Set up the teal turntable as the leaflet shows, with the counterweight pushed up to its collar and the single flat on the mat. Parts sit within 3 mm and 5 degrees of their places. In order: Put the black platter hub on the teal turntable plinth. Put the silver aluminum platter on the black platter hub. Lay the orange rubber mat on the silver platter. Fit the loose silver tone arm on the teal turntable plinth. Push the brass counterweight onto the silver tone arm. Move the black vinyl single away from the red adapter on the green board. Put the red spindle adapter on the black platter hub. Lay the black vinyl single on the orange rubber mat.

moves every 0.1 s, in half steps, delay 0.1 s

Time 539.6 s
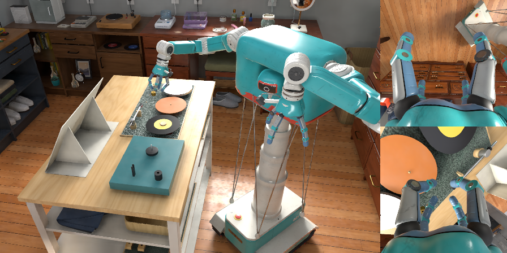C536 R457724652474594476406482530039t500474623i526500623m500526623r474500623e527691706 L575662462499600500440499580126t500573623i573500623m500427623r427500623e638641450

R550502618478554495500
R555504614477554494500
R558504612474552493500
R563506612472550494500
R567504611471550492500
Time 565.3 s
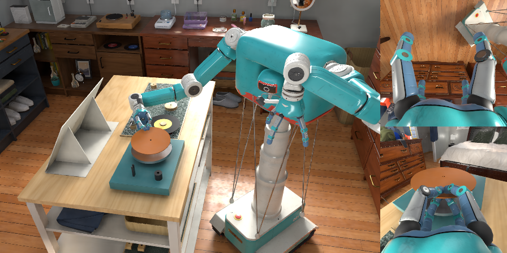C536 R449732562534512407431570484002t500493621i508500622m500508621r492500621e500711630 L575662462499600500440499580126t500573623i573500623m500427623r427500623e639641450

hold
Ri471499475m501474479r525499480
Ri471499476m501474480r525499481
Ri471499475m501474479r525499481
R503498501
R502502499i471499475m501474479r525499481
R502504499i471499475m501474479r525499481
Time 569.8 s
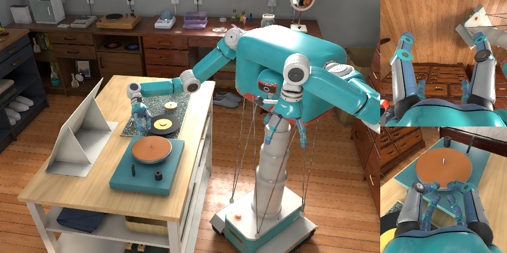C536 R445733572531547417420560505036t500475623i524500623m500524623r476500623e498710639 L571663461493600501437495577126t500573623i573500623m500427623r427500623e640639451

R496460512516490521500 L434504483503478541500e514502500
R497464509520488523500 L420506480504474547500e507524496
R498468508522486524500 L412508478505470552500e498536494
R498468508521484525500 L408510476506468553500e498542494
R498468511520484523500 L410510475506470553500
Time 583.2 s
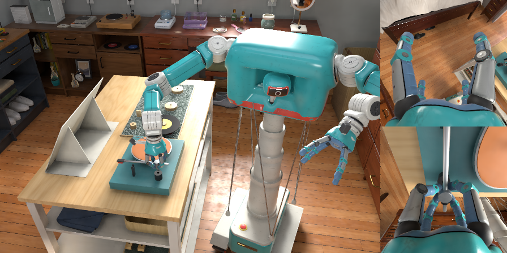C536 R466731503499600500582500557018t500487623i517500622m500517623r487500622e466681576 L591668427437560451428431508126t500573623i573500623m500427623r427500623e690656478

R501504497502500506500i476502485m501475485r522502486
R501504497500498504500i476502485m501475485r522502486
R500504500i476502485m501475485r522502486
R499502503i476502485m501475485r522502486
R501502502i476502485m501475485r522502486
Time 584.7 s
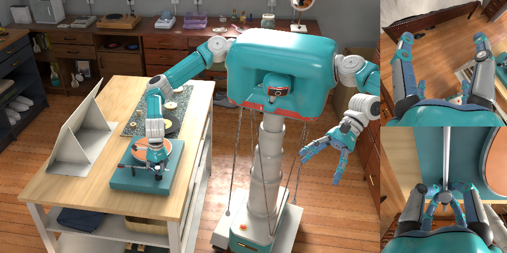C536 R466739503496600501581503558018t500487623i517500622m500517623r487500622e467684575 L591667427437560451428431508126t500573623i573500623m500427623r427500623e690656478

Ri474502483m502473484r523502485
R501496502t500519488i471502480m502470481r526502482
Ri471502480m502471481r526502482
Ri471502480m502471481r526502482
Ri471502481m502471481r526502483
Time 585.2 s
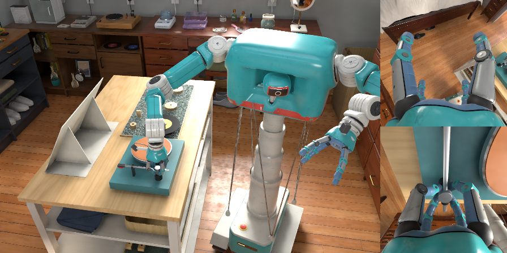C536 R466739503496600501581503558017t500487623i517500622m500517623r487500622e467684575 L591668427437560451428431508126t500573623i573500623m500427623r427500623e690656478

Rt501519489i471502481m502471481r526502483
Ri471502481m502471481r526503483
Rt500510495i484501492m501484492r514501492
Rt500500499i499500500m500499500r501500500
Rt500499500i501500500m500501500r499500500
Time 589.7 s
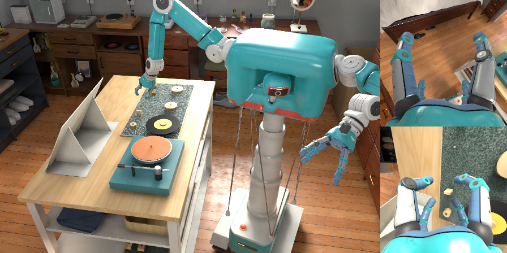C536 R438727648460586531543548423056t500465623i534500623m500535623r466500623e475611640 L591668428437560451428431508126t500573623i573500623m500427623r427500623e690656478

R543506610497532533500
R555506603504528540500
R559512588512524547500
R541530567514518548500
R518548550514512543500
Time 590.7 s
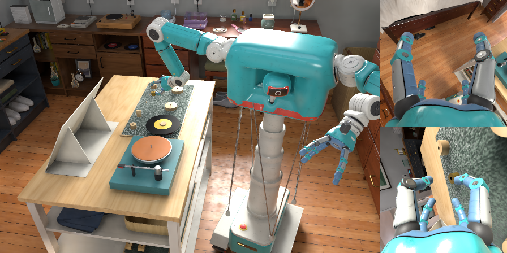C536 R450743682432550554484561423056t500465623i534500623m500535623r466500623e462649650 L591668428437560451428431508126t500573623i573500623m500427623r427500623e690656478

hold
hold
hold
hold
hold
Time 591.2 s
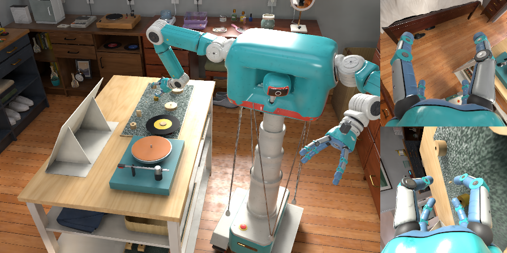C536 R450744682432550554484561423056t500465623i534500623m500535623r466500623e462649650 L591668428437560451428431508126t500573623i573500623m500427623r427500623e690656478

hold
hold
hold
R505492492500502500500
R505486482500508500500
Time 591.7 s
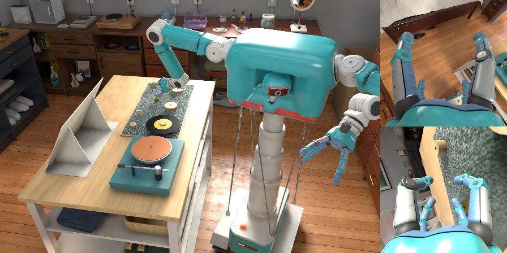C536 R450744682432550554484561423056t500465623i534500623m500535623r466500623e462649649 L591668428437560451428431508126t500573623i573500623m500427623r427500623e690656478

R505484471500512500500
R508484461500514500500
R508490454500520500500
R507500448500524500500
R506512451500522500500
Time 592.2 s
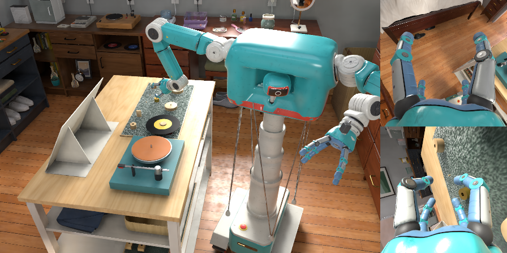C536 R452742671442550564471561426056t500465623i534500623m500535623r466500623e461646647 L591668428437560451428431508126t500573623i573500623m500427623r427500623e690656478

R502520463501518502500
R491522494501512502500
R481522519
R482520528
R486516523
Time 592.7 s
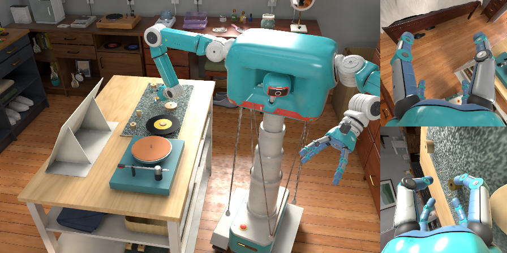C536 R450748670448550570464561430056t500465623i534500623m500535623r466500623e460652645 L591668428437560451428431508126t500573623i573500623m500427623r427500623e690656478

R491510515
R494506509
R496502505
hold
hold
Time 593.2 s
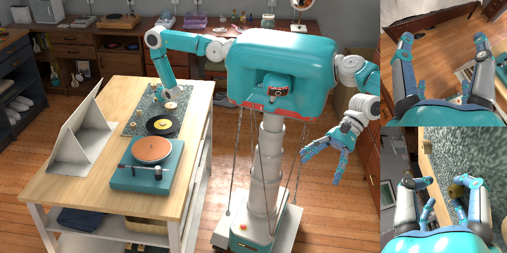C536 R448750672448550570464561430056t500465623i534500623m500535623r466500623e460654645 L591668428437560451428431508126t500573623i573500623m500427623r427500623e690656478

Rt500504500i497500500m500496500r504500500
Rt500512500i489500500m500488500r512500500
Rt500512500i489500500m500488500r512500500
Rt500508500i489500500m500490500r508500500
Rt500505498i492500498m500491497r508500497
Rt500511494i481500491m500480490r518500491
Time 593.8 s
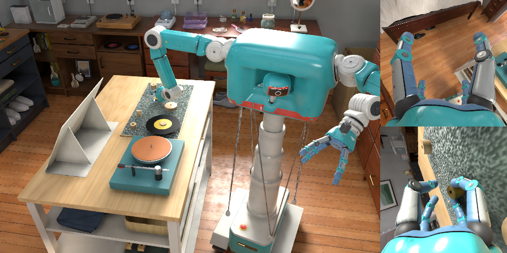C536 R448750672448550570464561430035t500477623i526500624m500526624r477500623e460654645 L591668428437560451428431508126t500573623i573500623m500427623r427500623e690656478

Rt500516490i473500484m500472483r525500485
Rt500512493i475500486m500474485r518500489
Rt500505497m500475486r508500495
Rt500500501i477500488m500476487r500500501
Rm500477488r499500502
Ri478500489
Rt500500501i479500490m500478489r499500501
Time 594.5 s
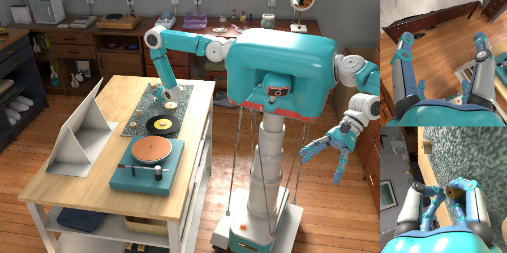C536 R448750672448550570464561430020t500489617i524500622m500523622r495500614e460654645 L591668428437560451428431508126t500573623i573500623m500427623r427500623e690656478

Rt500499500i480500490m500479489
Rt500499500i481500491m500481490r498500501
Rt500498501i482500492m500482492r497500502
Rt500499501i482500492
Ri481500491m500481491r499500500
Rt500501499r501500499
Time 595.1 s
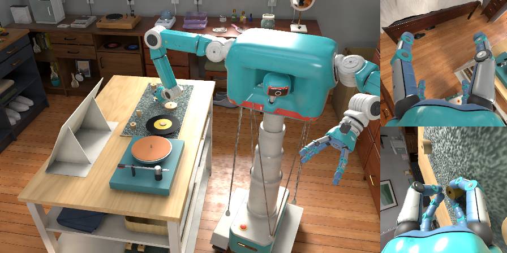C536 R448750672448550570464561430022t500488617i524500622m500523622r493500615e460654645 L591668428437560451428431508126t500573623i573500623m500427623r427500623e690656478

Rt500501499r501500499
hold
hold
Ri480500491m500480490
hold
Rr501500500
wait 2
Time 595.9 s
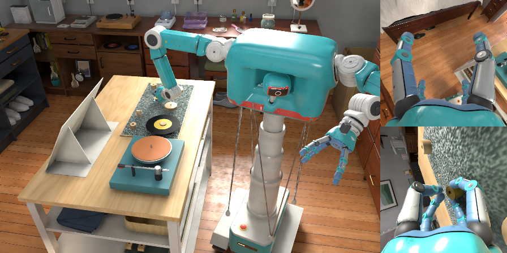C536 R448750672448550570464561430021t500489617i524500622m500523622r494500615e460654645 L591668428437560451428431508126t500573623i573500623m500427623r427500623e690656478

hold
hold
Ri481500491r499500500
hold
Rm500481490
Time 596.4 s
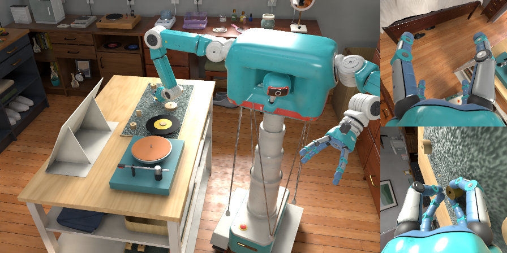C536 R448750672448550570464561430021t500489617i524500622m500523622r494500615e460654645 L591668428437560451428431508126t500573623i573500623m500427623r427500623e690656478

hold
Ri480500491m500480490r501500500
hold
Rt500501500i479500490r501500499
Ri480500490
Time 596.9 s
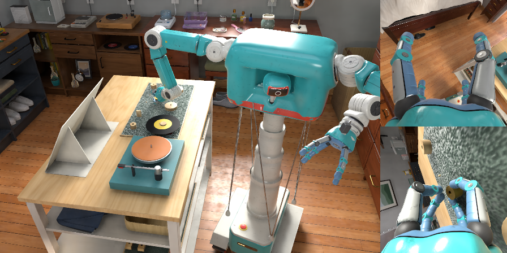C536 R448750672448550570464561430021t500489617i524500622m500523622r494500615e460654645 L591668428437560451428431508126t500573623i573500623m500427623r427500623e690656478

hold
Rt500499500i480500491r500500501
Ri481500491m500481491r499500501
hold
hold
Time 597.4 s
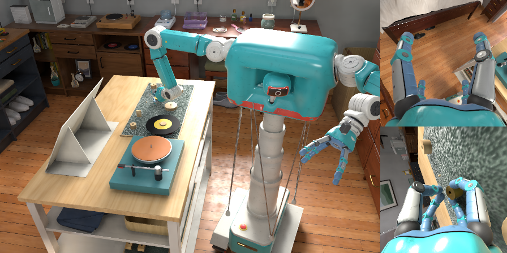C536 R448750672448550570464561430022t500488617i524500622m500523622r494500615e460654645 L591668428437560451428431508126t500573623i573500623m500427623r427500623e690656478

Ri480500491r500500499
Rt500501500m500480490r501500499
Ri479500490m500479490
Rr501500500
hold
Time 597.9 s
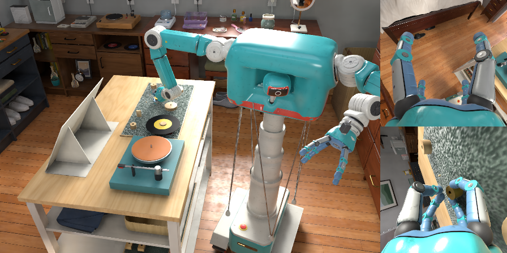C536 R448750672448550570464561430021t500489617i524500622m500523622r494500614e460654645 L591668428437560451428431508126t500573623i573500623m500427623r427500623e690656478

hold
Ri480500491m500480490
Ri481500491r499500500
Rt500499500m500481491r499500501
Ri481500492
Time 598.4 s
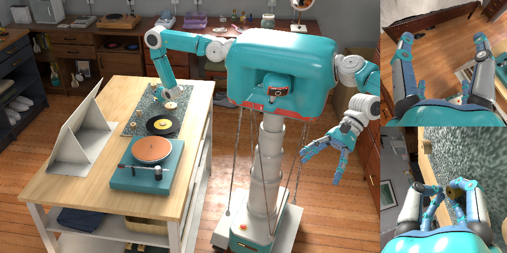C536 R448750672448550570464561430021t500488617i524500622m500523622r494500615e460654645 L591668428437560451428431508126t500573623i573500623m500427623r427500623e690656478

hold
Ri481500491r500500499
Rt500501500i480500491r501500499
Rm500480490
Ri479500490
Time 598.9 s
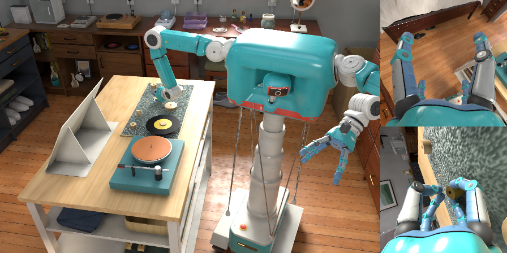C536 R448750672448550570464561430021t500489617i524500622m500523622r494500615e460654645 L591668428437560451428431508126t500573623i573500623m500427623r427500623e690656478

Rt500483506r501500502
Rt500478507r488500506
Rt500479505r488500506
Rt500481501r487500506
Rt500483499r488500504
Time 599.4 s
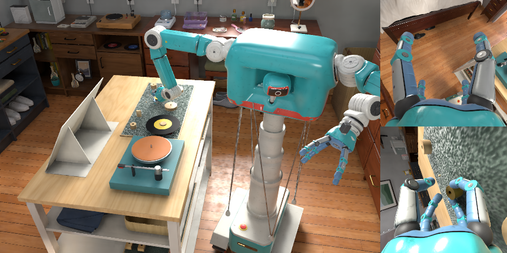C536 R448750672448550570464561430045t500464624i524500622m500523622r484500621e460654646 L591668428437560451428431508126t500573623i573500623m500427623r427500623e690656478

Rr488500503
Rr489500502
Rr490500501
hold
hold
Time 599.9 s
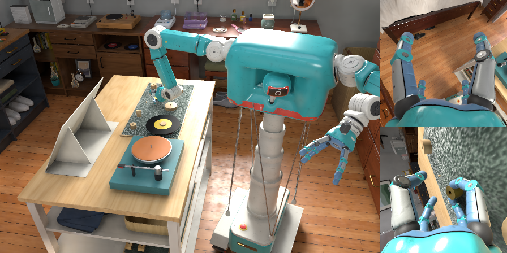C536 R448750672448550570464561430057t500452623i524500622m500523622r469500624e460654646 L591668428437560451428431508126t500573623i573500623m500427623r427500623e690656478

hold
R501490502
R501482502
R499472503
R498460501
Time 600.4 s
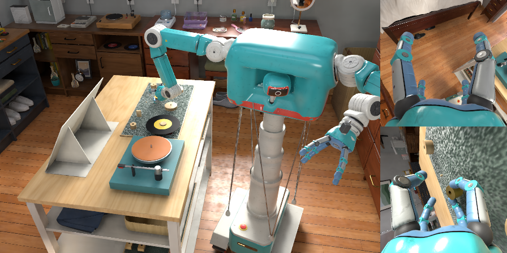C536 R448747672448550570464561430057t500452623i524500622m500523622r467500624e460651646 L591668428437560451428431508126t500573623i573500623m500427623r427500623e690656478

R499444498498498497500
R501430494497498492500
R506414484494498487500
R509410466492498481500
R511434433492496477500
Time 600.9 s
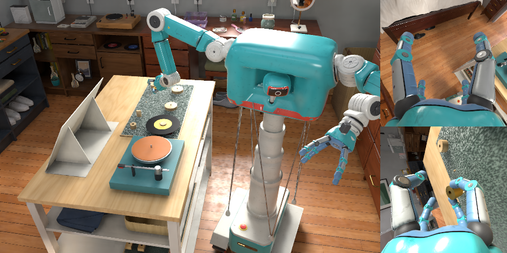C536 R449726666453559566473562426057t500452623i524500622m500523622r467500624e468627647 L591667428437560451428431508126t500573623i573500623m500427623r427500623e690656478

R514466400489496472500e526460507
R516484385488494470500
R515490380488494470500
R520492380488492470500
R519492378486492471500
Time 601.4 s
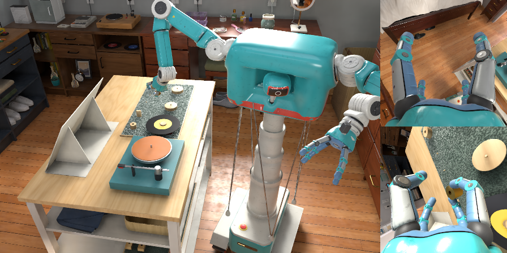C536 R454724637467575557493558419057t500452623i524500622m500523622r467500624e470624648 L591668428437560451428431508126t500573623i573500623m500427623r427500623e690656478

R516492378484492472500
R514494379484492472500
R515494380484492472500
R517494382485492474500
R519492383485490474500
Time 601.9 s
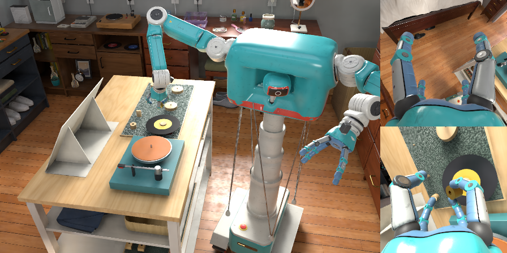C536 R459723603485589544513546412057t500452623i524500622m500523622r467500624e461635640 L591668428437560451428431508126t500573623i573500623m500427623r427500623e690656478

R519492383483490473500
R519494383483490473500
R517498382483490473500e475546435
R518498381481490474500e480542432
R520496380479490475500e485542429
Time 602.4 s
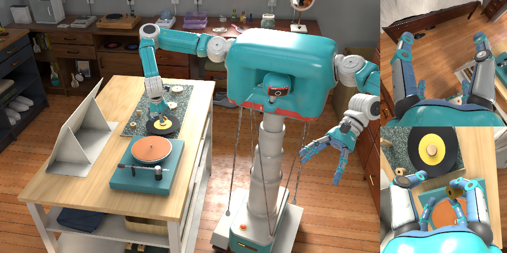C536 R465723567508596527533523408057t500452623i524500622m500523622r467500624e454649623 L591668427437560451428431508126t500573623i573500623m500427623r427500623e690656478

R518496381480490477500
R515494380480490477500
R517494382479490475500
R518492381478490476500
R519492383479490478500
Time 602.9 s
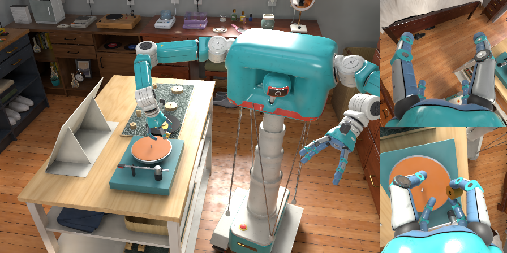C536 R470723536526596512543500410057t500452623i524500622m500523622r467500624e453661602 L591668427437560451428431508126t500573623i573500623m500427623r427500623e690656478

R519492383477490479500
R518490384476492477500
R516494389477492479500
R516526414480492484500e530530433
R515556443482494488500
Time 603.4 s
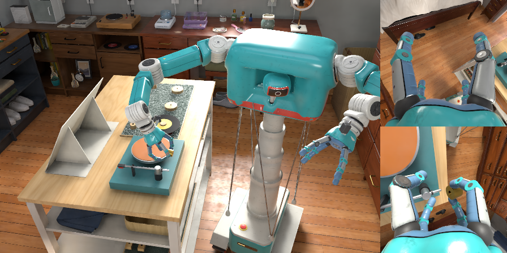C536 R475724506544590497548473416057t500452623i524500622m500523622r467500624e460670580 L591668427437560451428431508126t500573623i573500623m500427623r427500623e690656478

R510564472487496492500
R505558490492498495500
R503542498496500498500
R503528501
R501512502
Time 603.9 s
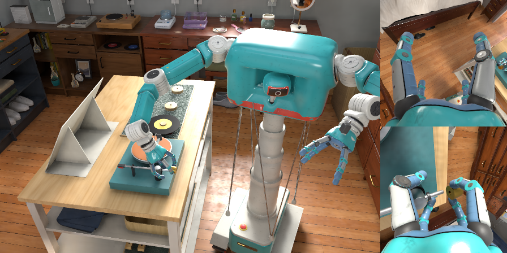C536 R477738501549587492548465419057t500452623i524500622m500523622r467500624e464678576 L591668427437560451428431508126t500573623i573500623m500427623r427500623e690656478

hold
hold
hold
R501496502
R499496503499498498500
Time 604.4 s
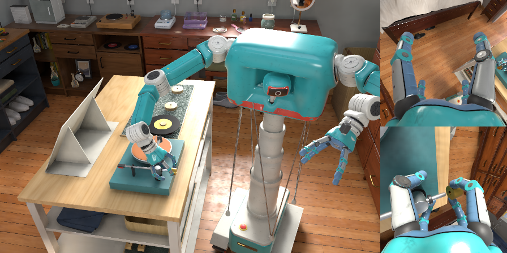C536 R477739501549587492548465419057t500452623i524500622m500523622r467500624e464679576 L591668427437560451428431508126t500573623i573500623m500427623r427500623e690656478

R497496502498494494500
R494498502499494491500
R494498502500494493500
R495496503500494496500
R497496502
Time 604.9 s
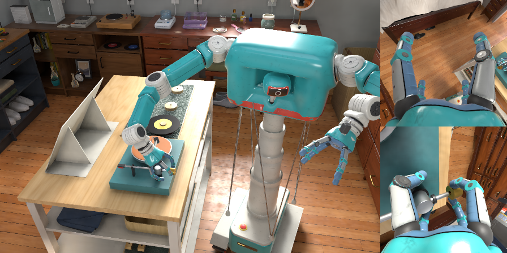C536 R476739502554584494550462422057t500452623i524500622m500523622r467500624e466680574 L591668427437560451428431508126t500573623i573500623m500427623r427500623e690656478

R495496503
R495496503
hold
R497496502
R494496502
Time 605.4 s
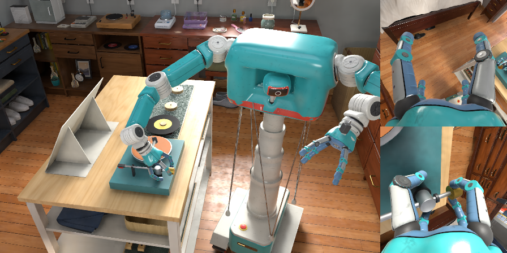C536 R474739502554584494550462422057t500452623i524500622m500523622r467500624e466680573 L591668427437560451428431508126t500573623i573500623m500427623r427500623e690656478

R492494503
R489496505
R489496505
R489496502
R489496502
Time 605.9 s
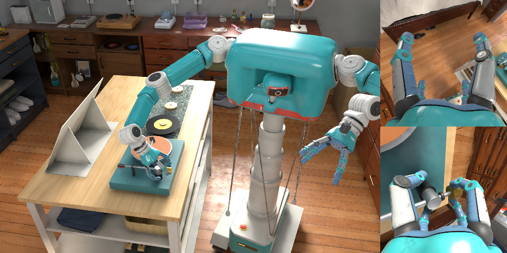C536 R472739502554584494550462422057t500452623i524500622m500523622r467500624e467679573 L591668427437560451428431508126t500573623i573500623m500427623r427500623e690656478

R489496505
R489496505
R489496502
R489496502
R492496503
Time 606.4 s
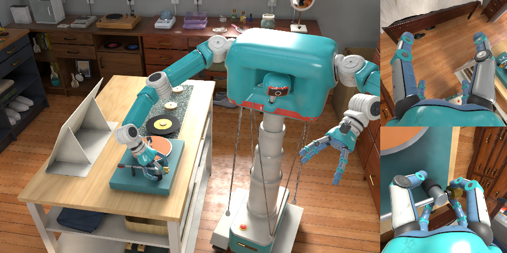C536 R468739503554584494550462422057t500452623i524500622m500523622r467500624e467679572 L591668427437560451428431508126t500573623i573500623m500427623r427500623e690656478

R495496503
R497496502
hold
R501496502
hold
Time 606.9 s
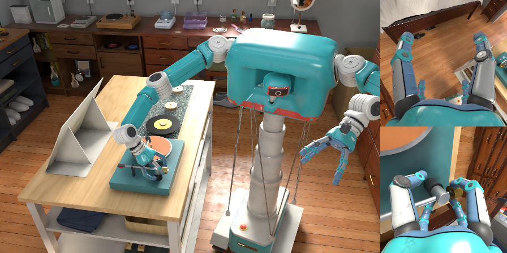C536 R468739503554584494550462422057t500452623i524500622m500523622r467500624e467679571 L591668427437560451428431508126t500573623i573500623m500427623r427500623e690656478

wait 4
R498498501i486500494m500487494r493500500
R497498502i496500499m500497499r498500500
Rt500499500i501500500m500501500r499500500
R499496503t500497500i502500500m500502500r501500500
R499490503t500496500i502500500m500503500r498500500
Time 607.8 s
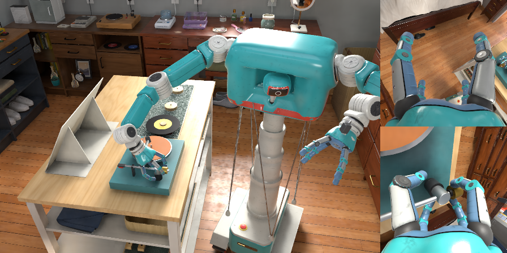C536 R468739503554584494550462422060t500452623i527500623m500525622r464500624e467679571 L591668427437560451428431508126t500573623i573500623m500427623r427500623e690656478

R501482502t500494500i506500500m500506500r494500500
R498464501t500490500i524500500m500524500r484500499
R497450502t500494500i522500500m500524500r486500499
R495442503t500499500i516500500m500518500r491500499
R493444504t500505500
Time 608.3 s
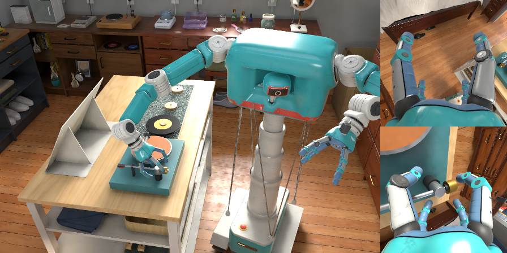C536 R467732503554584494550462422091t500442623i546500623m500546623r452500623e465675573 L591668427437560451428431508126t500573623i573500623m500427623r427500623e690656478

R495462503t500507500m500502500
hold
hold
R501496502
hold
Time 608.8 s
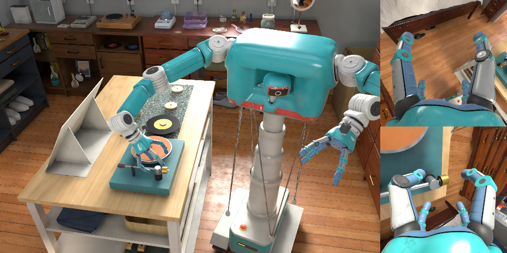C536 R466726503554584494550462422088t500449623i550500623m500550623r450500623e464673574 L591668427437560451428431508126t500573623i573500623m500427623r427500623e690656478

hold
hold
hold
hold
hold
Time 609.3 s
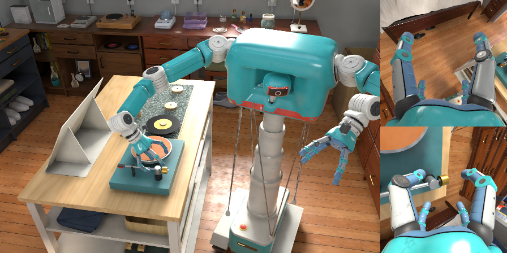C536 R466726503554584494550462422088t500449623i550500623m500550623r450500623e464673574 L591668427437560451428431508126t500573623i573500623m500427623r427500623e690656478

hold
R499488503495490508500t500503500i496500500m500496500r503500500
R499478506490478514500t500512500i488500500m500488500r512500500
R497472509488470518500i488500500m500487500r512500500
R495470510485466521500t500510500i488500500m500488500r512500500
